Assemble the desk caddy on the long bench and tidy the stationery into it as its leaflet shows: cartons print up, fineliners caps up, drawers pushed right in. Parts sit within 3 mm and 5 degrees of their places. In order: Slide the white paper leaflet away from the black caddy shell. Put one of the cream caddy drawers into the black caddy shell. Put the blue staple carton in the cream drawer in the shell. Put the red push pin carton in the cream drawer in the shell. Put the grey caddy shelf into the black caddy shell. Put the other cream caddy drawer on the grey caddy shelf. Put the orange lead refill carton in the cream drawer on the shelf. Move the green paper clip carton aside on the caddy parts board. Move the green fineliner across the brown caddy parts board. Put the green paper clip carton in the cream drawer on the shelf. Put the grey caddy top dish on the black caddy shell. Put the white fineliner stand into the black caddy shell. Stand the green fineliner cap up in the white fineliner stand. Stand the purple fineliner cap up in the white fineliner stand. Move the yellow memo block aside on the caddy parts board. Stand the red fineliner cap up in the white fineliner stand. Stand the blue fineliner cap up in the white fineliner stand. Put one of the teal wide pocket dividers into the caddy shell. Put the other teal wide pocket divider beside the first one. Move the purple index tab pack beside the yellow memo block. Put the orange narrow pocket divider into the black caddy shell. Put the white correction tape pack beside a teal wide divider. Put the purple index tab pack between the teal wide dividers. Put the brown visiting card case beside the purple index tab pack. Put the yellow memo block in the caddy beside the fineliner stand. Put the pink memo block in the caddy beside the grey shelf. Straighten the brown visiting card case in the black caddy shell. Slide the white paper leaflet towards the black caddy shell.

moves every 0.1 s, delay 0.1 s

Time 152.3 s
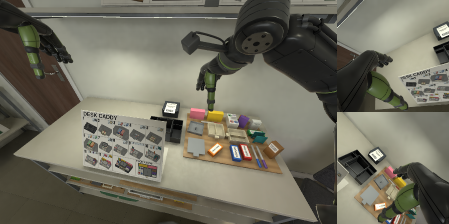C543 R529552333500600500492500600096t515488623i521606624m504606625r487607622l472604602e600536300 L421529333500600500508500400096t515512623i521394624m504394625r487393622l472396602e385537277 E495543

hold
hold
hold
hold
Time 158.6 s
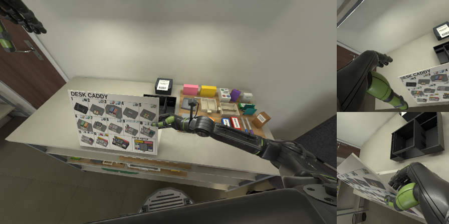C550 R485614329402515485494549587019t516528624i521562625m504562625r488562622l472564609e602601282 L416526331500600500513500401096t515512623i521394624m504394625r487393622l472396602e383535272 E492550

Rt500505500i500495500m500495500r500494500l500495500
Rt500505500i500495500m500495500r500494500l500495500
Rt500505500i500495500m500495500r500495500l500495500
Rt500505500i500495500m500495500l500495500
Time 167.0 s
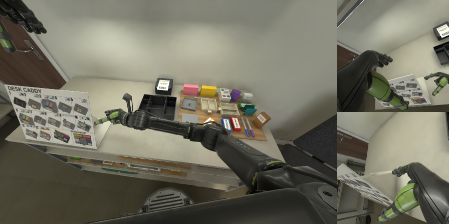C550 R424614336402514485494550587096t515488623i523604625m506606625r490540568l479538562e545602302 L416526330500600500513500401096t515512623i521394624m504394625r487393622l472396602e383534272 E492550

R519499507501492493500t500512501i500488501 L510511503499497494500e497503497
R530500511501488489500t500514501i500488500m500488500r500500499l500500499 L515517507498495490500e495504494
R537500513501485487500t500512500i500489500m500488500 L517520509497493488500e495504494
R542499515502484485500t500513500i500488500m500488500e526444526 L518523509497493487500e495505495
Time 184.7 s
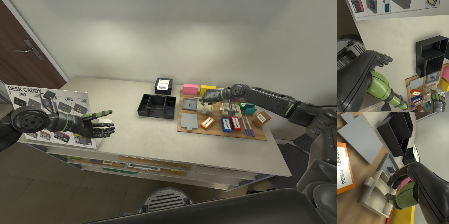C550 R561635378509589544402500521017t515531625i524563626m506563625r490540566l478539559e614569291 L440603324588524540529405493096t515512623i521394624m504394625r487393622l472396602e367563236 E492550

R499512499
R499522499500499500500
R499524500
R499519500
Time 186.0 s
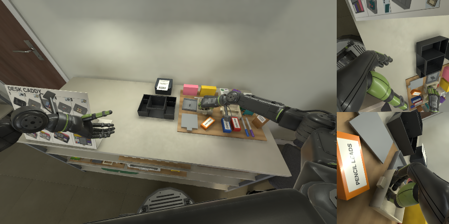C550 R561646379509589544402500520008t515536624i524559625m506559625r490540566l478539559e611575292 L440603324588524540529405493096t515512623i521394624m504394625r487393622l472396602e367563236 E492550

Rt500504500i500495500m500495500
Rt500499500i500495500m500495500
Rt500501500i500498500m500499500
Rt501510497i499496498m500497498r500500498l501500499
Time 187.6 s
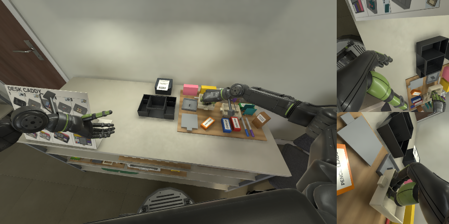C550 R560634378509589544402500520000t515540624i523553625m506553625r491541558l479541552e614568291 L440603324588524540529405493096t515512623i521394624m504394625r487393622l472396602e367563236 E492550

R471487462498494499500
R468489456497494498500r500502499
R466490451496494498500
R466493449496494499500e504492497
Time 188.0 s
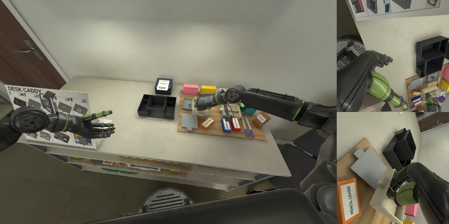C550 R547629361508591541401503512000t515540624i523553625m506553625r490542556l478542551e617565289 L440602324588524540529405493096t515512623i521394624m504394625r487393622l472396602e367563236 E492550

R463497453497494499500
R459499458497494499500
R456501462498494499500
R454500465499495499500
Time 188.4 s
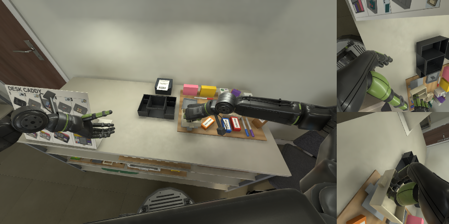C550 R529629341506592538400505502000t515540624i523553625m506553625r490543556l478542551e616564290 L440602324588524540529405493096t515512623i521394624m504394625r487393622l472396602e367563236 E492550

R451498468499496500500
R449497472500496501500
R448497486502497502500
R448498501503499503500
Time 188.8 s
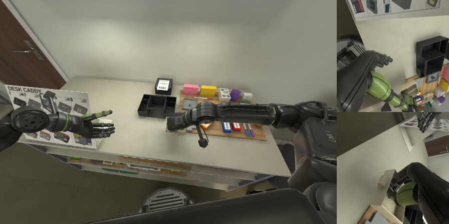C550 R504628329503592539400505495000t515540624i523553625m506553625r490543556l478542551e601572303 L440602324588524540529405493096t515512623i521394624m504394625r487393622l472396602e368563236 E492550

R449503514503501505500
R453510522503503507500e460517515
R462520522504503506500
R473528517505502504500
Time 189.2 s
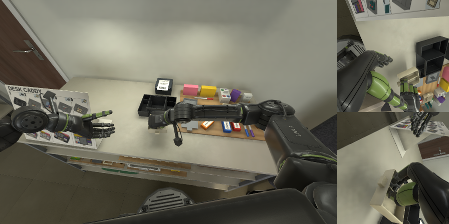C550 R485632336498591542400498498000t515540624i523553625m506553625r490543556l478542551e587578309 L440603324588524540529405493096t515512623i521394624m504394625r487393622l472396602e368563236 E492550

R488530511505501503500
R499525508505501502500
R504514504
R503504501
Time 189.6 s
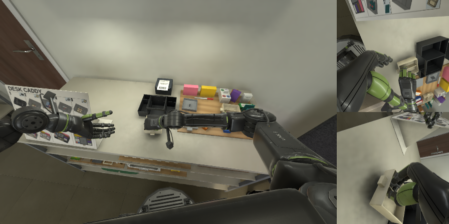C550 R480644341496588548400495500000t515540624i523553625m506553625r490543556l478542551e580588308 L440603324588524540529405493096t515512623i521394624m504394625r487393622l472396602e368563236 E492550

R502500500501500500500
hold
hold
hold
hold
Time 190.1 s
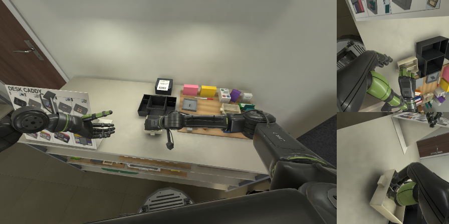C550 R480644341496587548400495500000t515540624i523553625m506553625r490543556l478542551e580589307 L440603324588524540529405493096t515512623i521394624m504394625r487393622l472396602e368563236 E492550

R502499500
R503499500
hold
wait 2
R500503503501500500500
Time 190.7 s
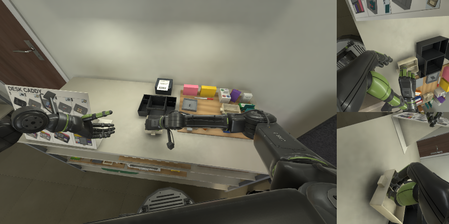C550 R481644341496587548400495500000t515540624i523553625m506553625r490543556l478542551e580588307 L440603324588524540529405493096t515512623i521394624m504394625r487393622l472396602e368563236 E492550

R500507506502500500500
R500505504
R501501501501500501500
hold
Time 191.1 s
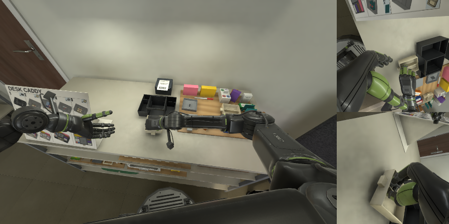C550 R480647343496587550400495500000t515540624i523553625m506553625r490543556l478542551e579589307 L440603324588524540529405493096t515512623i521394624m504394625r487393622l472396602e368563236 E492550

hold
hold
hold
R501499502501500500500t501518493m499491496
R501500505
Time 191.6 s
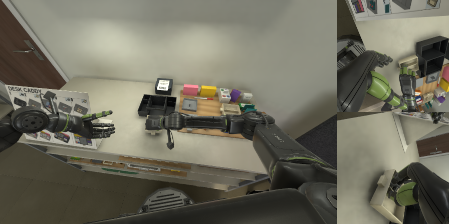C550 R480647343495586550400495500000t515540624i523553625m506553625r490543556l478542551e579590307 L440603324588524540529405493096t515512623i521394624m504394625r487393622l472396602e368563236 E492550

R501501505
R502502502
R503501499
R504499498
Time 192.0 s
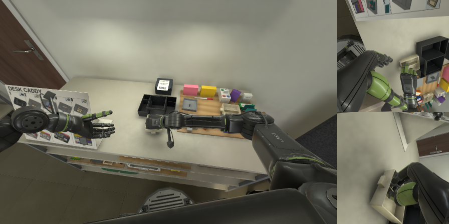C550 R481648345495586551400495500000t515540624i523553625m505553625r490543556l478542551e579590307 L440603324588524540529405493096t515512623i521394624m504394625r487393622l472396602e368563236 E492550

R504498500
hold
R501498504499500500500
R500497507498501500500
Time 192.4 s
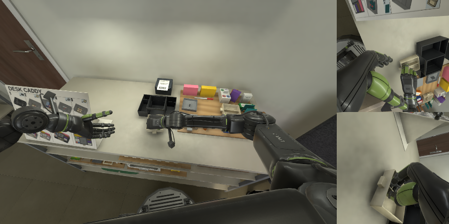C550 R482648345495586551400495500000t515540624i523553625m505553625r490543556l478542551e580590307 L440603324588524540529405493096t515512623i521394624m504394625r487393622l472396602e368563236 E492550

R499496507497503500500
R499496506497505500500
R499497503
hold
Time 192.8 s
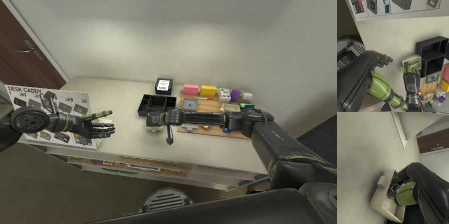C550 R481647349498588547400495504000t515540624i523553625m505553625r490543556l478542551e578588308 L440603324588524540529405493096t515512623i521394624m504394625r487393622l472396602e368563236 E492550

hold
hold
R500499505500503500500
R499499511500505500500
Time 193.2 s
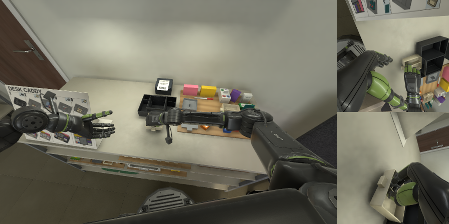C550 R481647349498588547400495506000t515540624i523553625m505553625r490543556l478542551e578588308 L440603324588524540529405493096t515512623i521394624m504394625r487393622l472396602e368563236 E492550

R499499513
R501499513500502500500
R503499513
R503498512
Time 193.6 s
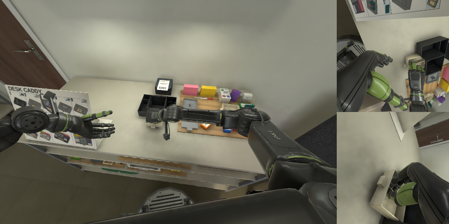C550 R481647355501588547401495511000t515540624i523553625m505553625r490543556l478542551e575588309 L440603324588524540529405493096t515512623i521394624m504394625r487393622l472396602e368563236 E492550

R502498507
R501499502
hold
hold
Rt501514495i499493497m500494497
